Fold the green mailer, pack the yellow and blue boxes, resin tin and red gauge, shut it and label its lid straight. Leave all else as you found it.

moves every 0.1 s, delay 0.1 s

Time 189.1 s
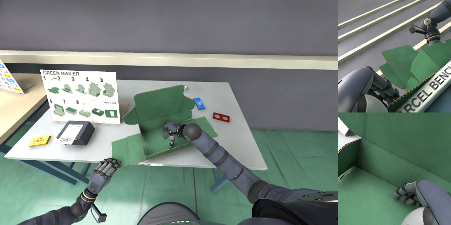C548 R498650341474596495468496595087t515496624i521597626m504599625r488599621l473596606e578627271 L437654307541524588467594489024t515482625i521443627m504444626r487443622l472440609e377601232 E490548

Lt500492499i500507498m500501499r500508500l500508500
Rr500499501 Lt501482497i500512497m500502498
Rm499501501 Lt502473493i499517494m500505496
Lt502471490i498520491m500506496
R500518498498500500500 Lt502482493
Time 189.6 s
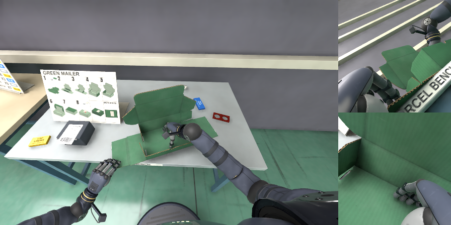C548 R498650341474596495468496595087t515496625i521597626m504599625r488598622l473596606e578627271 L437654308541524588467594490000t517463621i521446626m504449623r487451622l472449609e377601232 E490548

Rt499504500 Lt501482493i495522491m501507498r500502500l500502500
R500518498m498501500r499499500 L502505500m500504500
Lt498481492i492522491
Lm500505498
Rm499500501
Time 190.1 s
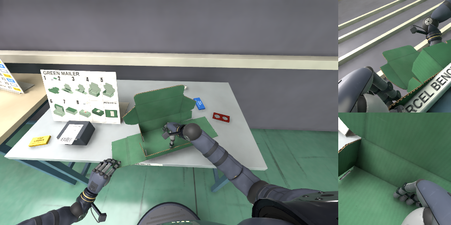C548 R498650342474596495468496595087t514496624i521597626m504599625r487599621l473596606e578627271 L437654307541524588468594490000t517462621i521447626m504451624r487453622l472451609e377601232 E490548

hold
Rr500498501
Rt500505501m499499501 L499501502498500504500
L500496502496500510500
L501491503494500515500
L502489503493500517500
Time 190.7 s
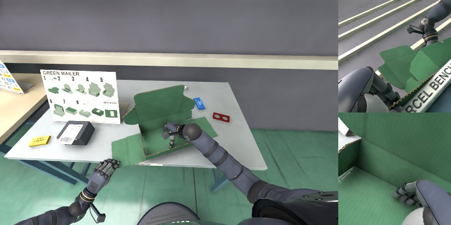C548 R498650341474596496468496595088t514495624i521597626m504598625r487598622l473596606e578627271 L437652307539530587459590487000t517463622i520448626m504452624r487453622l472451609e373595230 E490548

Rt501506502 L503488503494500518500
Rm499499501 L504487504494500518500
L506486504494500518500
L507486505494500518500
L508488506493500517500t501479491i499519492m501503499
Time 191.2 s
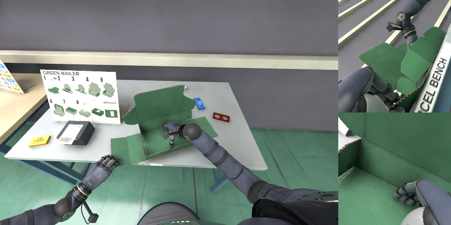C548 R498650342474596496468496595087t515496625i521597626m504598625r487598622l473596606e578627271 L439646308524550583432570478000t516464622i520449626m504453623r487453622l472451609e366582226 E490548

L510489506493500517500t501481492i499517493m501502499
L510491507494500516500t501478490i499517492
L510493507495500514500
L510494506496500513500
Rt501506500 L510495506496500512500e500500509
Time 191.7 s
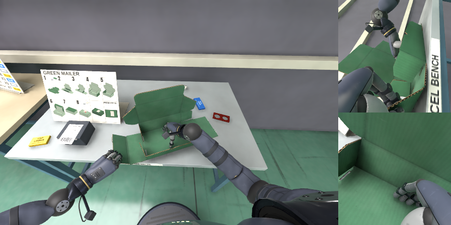C548 R498650342474596496468496595087t515496625i521597626m504598625r487598622l473596606e578627271 L443641309507563577415544472000t516464622i521450626m505452624r487453622l472451609e365579225 E490548

Rm499499501 L510496506496500511500
L510497506496500511500i498516493m500504498r501504498
L511498506495500513500
Rt501507501m499498501 L513499507493499515500
Rm499498500 L514500507493499517500
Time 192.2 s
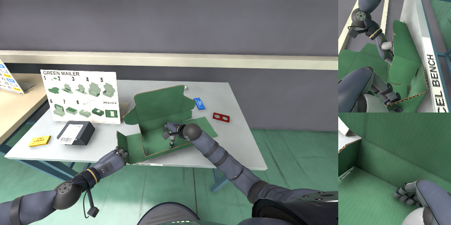C548 R498650342474596496468495595087t515495624i521597626m504598625r487598622l473596606e578627271 L449637311490569572407518469000t515464622i522452625m505451624r487452622l472451609e365578236 E490548

L514500507493500517500t503478491i497514494
L510501506495500512500
Rt501508502 L505502504497500506500
L501502502
Lt504477490i495511495
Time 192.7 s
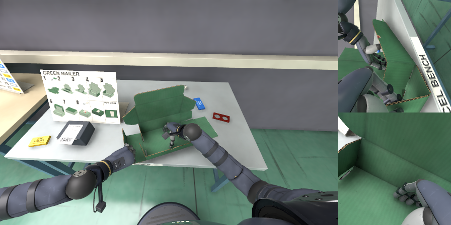C548 R498650341474596496468496595087t515495624i521597626m504598625r488598621l473596606e578627271 L453637312478570568405499470000t515465622i524453625m505452624r487452622l472451609e368580248 E490548

Rm499498501
Rt501509501
L504500504498499504500
Rm499497501 L510498507496499511500
Rt502509501 L515495508494499516500
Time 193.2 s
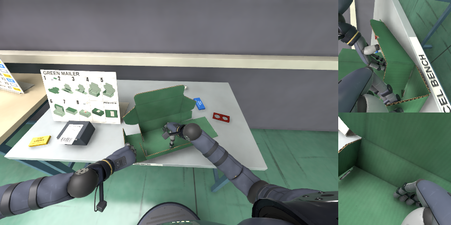C548 R498650342474596496468496595087t515496624i521597626m504598625r487598622l473596606e578627271 L455636313473570566405492470000t515465622i521453625m505452624r487452622l472451609e370581253 E490548

L516492508493499518500t505476489i499511495r502506497
L516491509493499518500
L517492509494499518500
L518492509494499518500
L520492510494499517500e543498547
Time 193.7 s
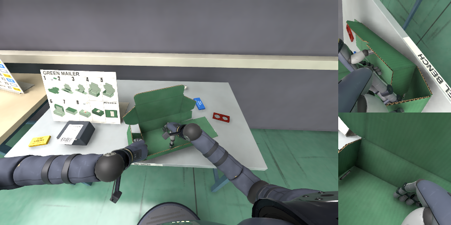C548 R498650342474596496468496595087t515495624i521597626m504598625r487598622l473596606e578627271 L462631315450564558414458473000t516466622i523454624m505452624r488453622l472451609e387583279 E490548

Rt502510502 L522492510495499515500e545496542
Rm499496501 L523494510496499514500
L523496510496499513500
L523498510496499512500
L523500510497499511500t505475489i497509496
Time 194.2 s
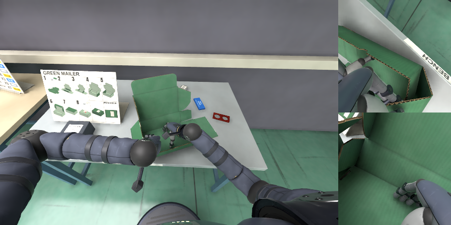C548 R498650342474596496468496595087t515496624i521597626m504598625r487598622l473596606e578627271 L473628319435554553427435477000t516466622i523454624m505452624r488452622l472451609e409582296 E490548

L523501510497499509500
L517502508498499506500
Rt502510502
Rm499496501 L501502502
Lt506474488i498508496m500503498r501507496
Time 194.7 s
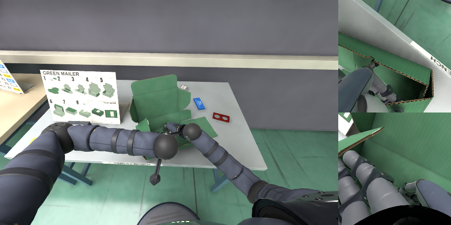C548 R498650341474596495468496595087t515496625i521597626m504598625r488598622l473596606e578627271 L479627321430549551434428479000t516466622i522454624m505452624r488451622l472451609e420582301 E490548

hold
Rt501511501
hold
Lt507476490i498508496
Rm499495501 L498501502500499498500t503488496i499504498m500502499r501504498
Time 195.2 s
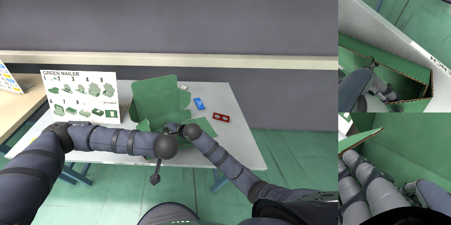C548 R498650341474596496468496595087t515496624i521597626m504598625r488598622l473596606e578627271 L479627321430549552434428479000t516465622i521453625m504451624r487450622l472451609e420582301 E490548

L495500501500498495500t500501500i501500500m500499500r501500500
L490498500500496491500t500502500i501499501m500498500r500498500l500498500
L485496499500494487500t500502500i500498501m500497500r500497500l500496500
L484495499499494484500t500502499i500496500m500496500r500496500l499495500
L485494500498495484500t500508501i500487501m500488501r500490500l499488501
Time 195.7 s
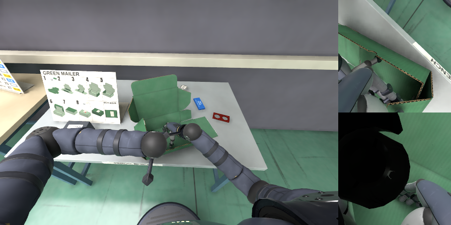C548 R498650341474596496468496595087t515496624i521597626m504598625r488598622l473596606e578627271 L474625319437562547423441475004t515469622i522451625m504448624r488447622l472448609e408583295 E490548

Rm499495500 L486492501497495485500t500519501i500477500m500482501r500482500l500479500
L488490503497495485500t500529501i500470499m500474501r500472500l501474500
L489489504496496484500t500530499i499479499m500482500l500479500
L490489504496497484500t500513500i499486500m500486500r500487499l501488499
Rr499498500 L489489504496496485500t501500501r500495499l500493499
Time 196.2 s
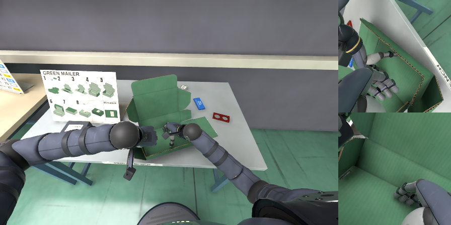C548 R498650341474596495468496595087t515496624i521597626m504597625r488598621l473596606e578627271 L469619319458583537410467471070t515502623i521417626m504418625r488417622l473416610e391582284 E490548

Rt500511501 L488490504496496485500t502493501i500497500
Rm499495501 L486491504496497484500t500493500
L482491503498499484500t499493500
Rr499498501 L479492503499499484500
L478493502499499484500t499497500
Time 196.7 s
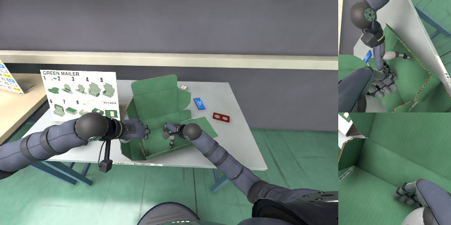C548 R498650341474596495468496595087t515495624i521597626m504597625r487598621l473596606e578627271 L462615319480593532405491469062t515493624i521416625m504416625r488415622l472413609e376580267 E490548

L481494502499499486500
L485496503499500489500
Rm500496502 L491498503499500493500
Rt501512502 L496500503
hold
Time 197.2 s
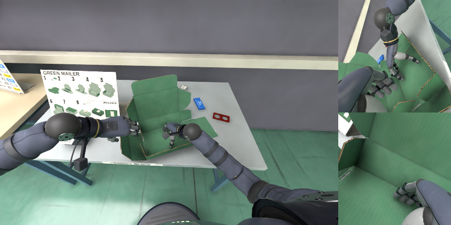C548 R498650342474596496468496595087t515496624i521597626m504597625r487598621l473596606e578627271 L456612319496595531405507468061t515491624i521416625m504416625r488415622l472413609e369576255 E490548

L500502503500500500500
hold
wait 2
L500501502
L502501502500502498500
L504501502500503497500e502507498
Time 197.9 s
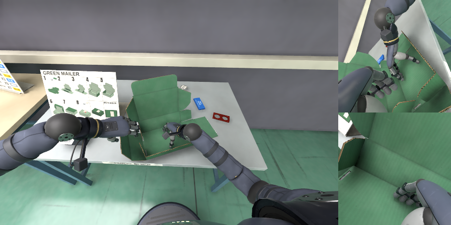C548 R498650341474596496468495595087t515496624i521597626m504597625r487598622l473596606e578627271 L456612319497595531405507469060t515491624i521416625m504416625r488415622l472413609e369576255 E490548

Rt500512502 L505501502500503496500e503513497
L507501502501504495500e504517495
L507500502501505493500e505520493
L506499502501505492500e506522490
Rm500497501 L504499502502505491500e507524487
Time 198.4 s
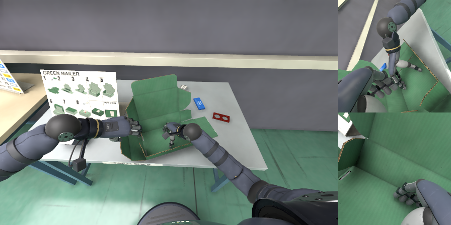C548 R498650341474596496468496595086t515496625i521597626m504597625r487598622l473596606e578627271 L460611319511594533404519477060t515491624i521416625m504416625r488415622l472413609e371586252 E490548

Rt500511501 L502500503503504491500e508525484
L499500503504502490500e509526481
L495500503504501490500e510525477
L491501504504500490500e511524475
L486503504505499491500e512522472
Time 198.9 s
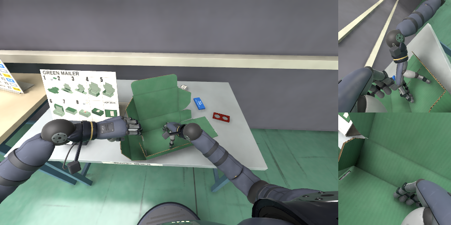C548 R498650341474596496468496595087t515496624i521597626m504597625r487598622l473596606e578627271 L460610319529587539409538483060t515491624i521416625m504416625r488415622l472413609e376599240 E490548

L482505503505497491500e512521469
Rm499497501 L478506502505496492500e512518468
L475507501505495494500e511515468
L473508500505494495500e511512469
L473508499504493496500e510509470
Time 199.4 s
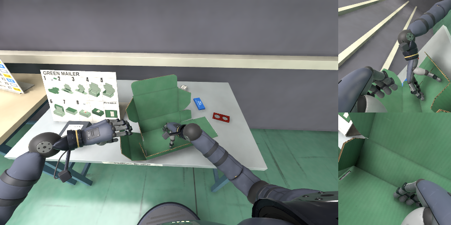C548 R498650341474596496468496595087t515496624i521597626m504597625r487598622l473596606e578627271 L449612320537579549416551482060t515491624i521416625m504416625r488415622l472413609e383608223 E490548

L473508498504493497500e509505472
L475509497503494499500e508503475
Rr500499501 L478508497502494500500
L482507498502495500500
L486506499501497500500
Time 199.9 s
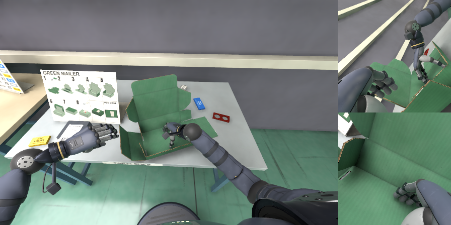C548 R498650341474596496468496595086t515496624i521597626m504597625r487598622l473596606e578627271 L436615317533574559421556476060t515491624i521416625m504416625r488415622l472413609e387610210 E490548

L491504500500498500500
Rt500510501m500497500
hold
Rr500498500
hold
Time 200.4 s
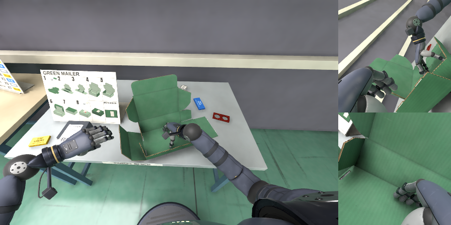C548 R498650341474596495468496595087t515496624i521597626m504598625r488598621l473596606e578627271 L433616316532573560421556474060t515491624i521416625m504416625r488415622l472413609e387610208 E490548

hold
Rt499510502m499497501
L500505503500500499500
L502516505501500496500
Rt499510501 L505527506502500493500
L506531506502500493500
L506530507502500493500
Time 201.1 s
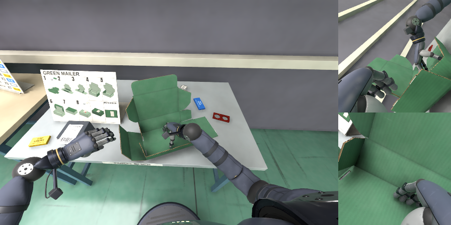C548 R498650341474596495468496595086t515496625i521597626m504598625r488598621l473596606e578627271 L435625318538569562426563476060t515491624i521416625m504416625r488415622l472413609e395617207 E490548

Rt499509501r499498501 L505530507502500493500
L505526506502500494500
L503515505
L500505503500500499500
L499502502
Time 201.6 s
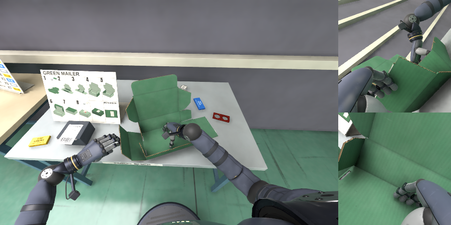C548 R498650341474596495468496595087t515496624i521597626m504597625r487598621l473596606e578627271 L437635320544563564432570478060t515491624i521416625m504416625r488415622l472413609e404622209 E490548

hold
L503500503
Rm499497501 L511494506
L520490509
Rr500498501 L523490510
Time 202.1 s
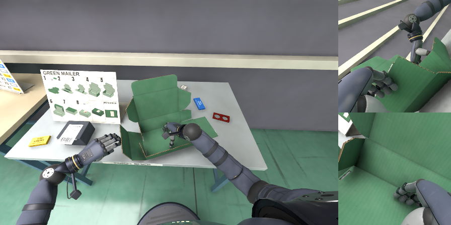C548 R498650341474596496468496595086t515496624i521597626m504597625r487598622l473596606e578627271 L440633321544563564432570478060t515491624i521416625m504416625r488415622l472413609e404623210 E490548

L523492510
L522495510499500501500
L522496510499500502500e497501510
L523498510499500503500
L524500510498500504500
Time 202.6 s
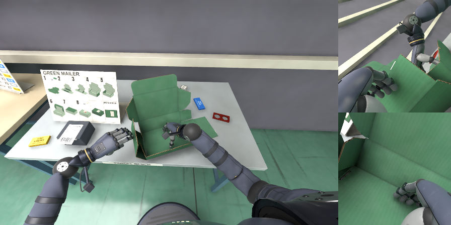C548 R498650341474596496468496595086t515496624i521597626m504597625r487598622l473596606e578627271 L453629325542565564430568477060t515491624i521416625m504416625r488415622l472413609e404624215 E490548

Rm500498501 L524502510498500505500
L523504510498500507500
L521506509497500508500i501499500
L518507508497500508500
L515509507497500508500
